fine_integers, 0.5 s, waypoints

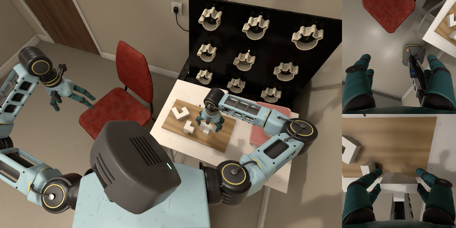R 407 -248 132, 0 0 -100, -47 -88 0, 68, tips 19 -42 131, 19 42 131, -19 44 131, -19 -45 131. L 399 291 411, 0 0 -100, 0 -100 0, 112, tips 19 66 131, 19 -66 131, -19 -66 131, -19 66 131. Base. Camera -26 -112 1020, 49 5 -87, -4 -100 -8
40738,-24832,13186,-30489,7570,4,6816,1857,-4192,13136,1857,4244,13140,-1857,4439,13073,-1857,-4516,13097,39932,29052,41080,31405,8,-38,11170,1857,6610,13104,1857,-6609,13103,-1857,-6608,13104,-1857,6614,13101,0,0,0

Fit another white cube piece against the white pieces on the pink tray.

40835,-31850,19858,-31381,2185,55,6845,1857,-4198,13165,1857,4278,13139,-1857,2582,13012,-1857,-2453,13038,39904,29067,41088,31404,10,-19,11170,1857,6610,13104,1857,-6609,13104,-1857,-6608,13104,-1857,6614,13101,12,8,3
